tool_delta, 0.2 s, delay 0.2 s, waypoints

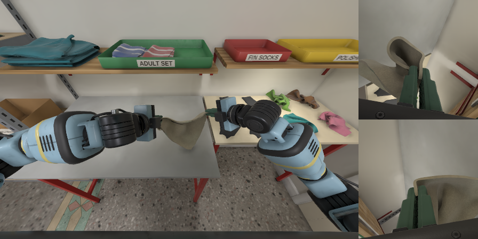R 127 343 377, -47 55 69, 24 83 -50, 3. L -80 340 333, 29 60 75, -4 -77 63, 5. Base. Head 0 46. Camera 1299, 0 72 70, 100 0 0

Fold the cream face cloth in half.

R497468494498507512497 L503543499500498501501 B500500500 E500504
